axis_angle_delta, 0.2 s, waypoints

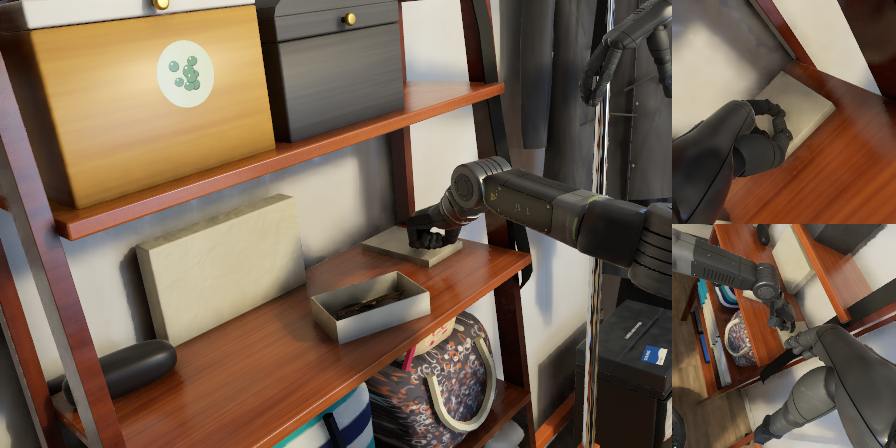R 258 -160 274, 0 0 -100, 100 0 0, 96, tips 15 -12 123, 21 106 124, 4 106 125, -13 107 122, -28 104 102. L 564 -197 11, 9 -15 -98, -49 85 -17, 0, tips 32 -78 94, 29 -110 121, 5 -40 64, -10 -38 59, -22 -38 54. Camera 698 806 466, 3 -94 -34, -99 0 -11

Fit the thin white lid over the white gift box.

right position: 0.0 0.0 0.0
left position: -0.2 0.5 -0.1; rotation: 0.45 0.16 -0.88 0.3; thumb: 0.1 0.0 0.0; index: 0.0 0.2 0.1; middle: 0.0 0.0 0.0; ring: 0.0 0.0 0.1; little: 0.0 0.0 0.0
